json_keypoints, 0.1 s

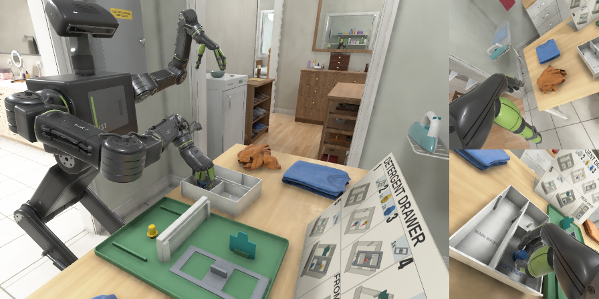R 426 24 41, 1 1 -100, 96 -28 1, 19, tips 15 30 124, 24 63 125, 6 65 125, -10 43 56, -22 42 51. L 299 420 394, 0 0 -100, -100 0 0, 96, tips 15 12 123, 21 -106 124, 4 -106 125, -13 -107 122, -28 -104 102. Base. Camera 720 -675 487, -28 88 -39, 95 31 2
{"right": {"points": [424.2, 23.2, 161.0, 407.0, 29.9, 40.9, 444.5, 18.8, 41.2], "thumb": [14.7, 29.8, 124.4], "index": [24.4, 62.8, 125.2], "middle": [5.9, 65.1, 124.8], "ring": [-10.1, 43.2, 55.9], "little": [-21.8, 41.5, 51.1]}, "left": {"points": [299.6, 420.2, 514.1, 241.3, 420.2, 394.3, 357.3, 420.0, 394.0], "thumb": [15.0, 12.0, 123.1], "index": [21.1, -105.7, 124.2], "middle": [4.0, -106.2, 125.3], "ring": [-12.6, -106.9, 121.5], "little": [-28.1, -104.4, 102.2]}, "base": [0.0, 0.0, 0.000]}

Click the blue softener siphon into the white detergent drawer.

{"right": {"points": [423.7, 16.5, 181.0, 399.7, 23.8, 60.8, 450.4, 11.2, 61.2], "thumb": [14.8, 23.2, 124.4], "index": [23.4, 70.8, 125.2], "middle": [5.9, 70.1, 124.8], "ring": [-10.1, 41.2, 58.9], "little": [-20.8, 39.5, 56.1]}, "left": {"points": [299.3, 420.2, 514.1, 241.1, 420.3, 394.2, 357.1, 420.0, 394.0]}, "base": [0.0, -0.2, 0.000]}
